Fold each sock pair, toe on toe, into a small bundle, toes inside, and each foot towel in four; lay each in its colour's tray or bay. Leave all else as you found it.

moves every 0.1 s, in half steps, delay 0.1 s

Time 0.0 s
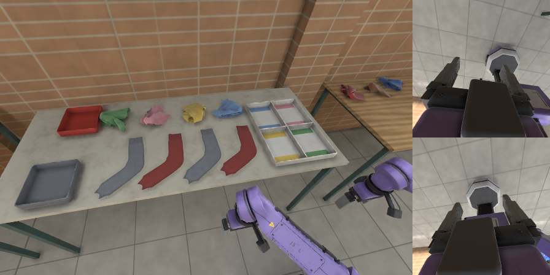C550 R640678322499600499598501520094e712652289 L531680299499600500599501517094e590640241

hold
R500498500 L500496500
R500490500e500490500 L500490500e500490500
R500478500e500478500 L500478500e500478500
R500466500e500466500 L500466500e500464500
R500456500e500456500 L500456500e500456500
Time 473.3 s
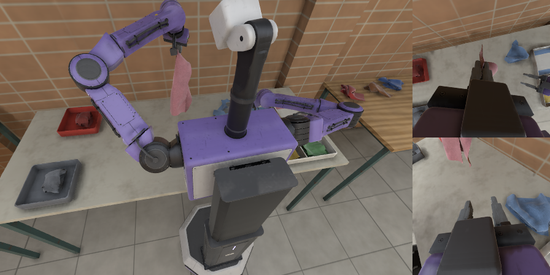C550 R531675452420554525530500595044e649636398 L471606468497581559597517482007e420581373

hold
hold
hold
hold
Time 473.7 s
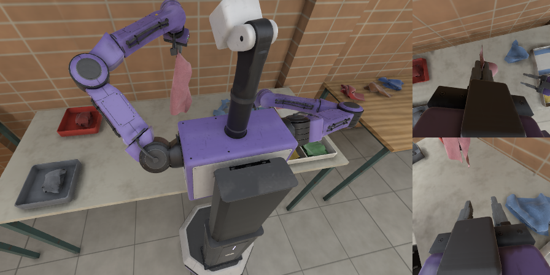C550 R531675452420554525530500595044e649636398 L471606468497581559597517482007e420581373

hold
hold
hold
hold
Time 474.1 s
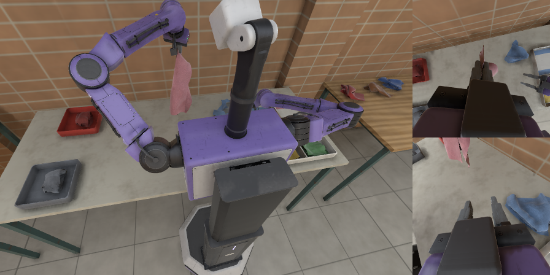C550 R531675452420554525530500595044e649636398 L471606468497581559597517482007e420581373

hold
hold
hold
hold
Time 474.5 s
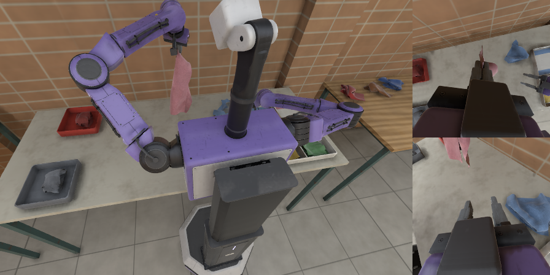C550 R531675452420554525530500595044e649636398 L471606468497581559597517482007e420581373

hold
hold
hold
hold
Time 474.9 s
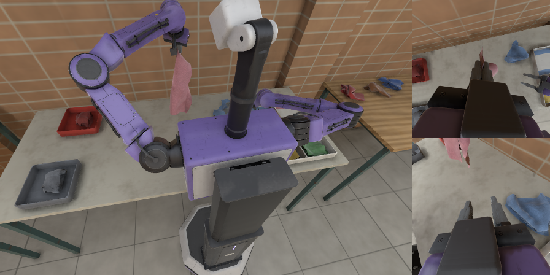C550 R531675452420554525530500595044e649636398 L471606468497581559597517482007e420581373

hold
hold
hold
hold
hold
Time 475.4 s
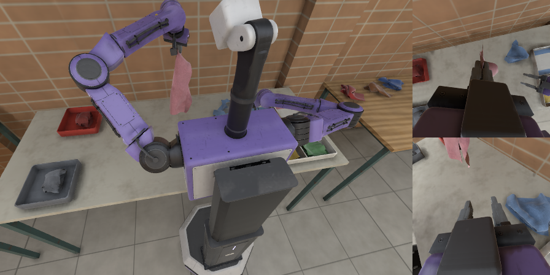C550 R531675452420554525530500595044e649636398 L471606468497581559597517482007e420581373

hold
hold
hold
hold
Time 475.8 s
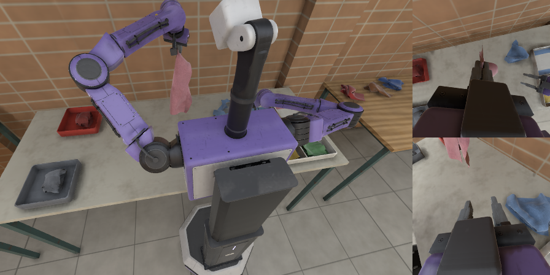C550 R531675452420554525530500595044e649636398 L471606468497581559597517482007e420581373

hold
hold
hold
hold
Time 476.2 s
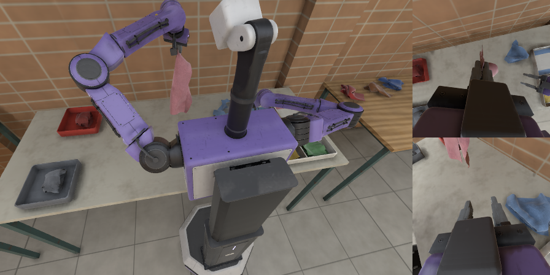C550 R531675452420554525530500595044e649636398 L471606468497581559597517482007e420581373

hold
hold
hold
hold
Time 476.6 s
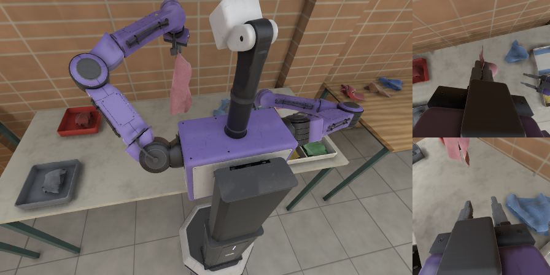C550 R531675452420554525530500595044e649636398 L471606468497581559597517482007e420581373

hold
hold
hold
hold
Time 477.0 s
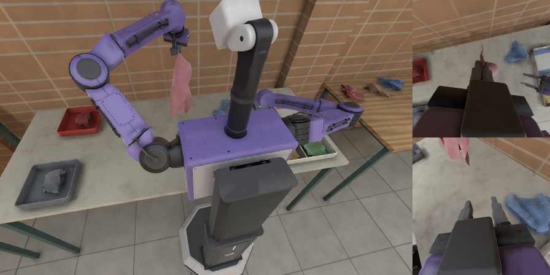C550 R531675452420554525530500595044e649636398 L471606468497581559597517482007e420581373

hold
hold
hold
hold
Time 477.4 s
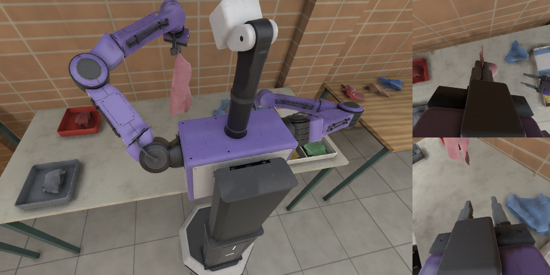C550 R531675452420554525530500595044e649636398 L471606468497581559597517482007e420581373

hold
hold
L504498500500514500500
L508498503500526500500
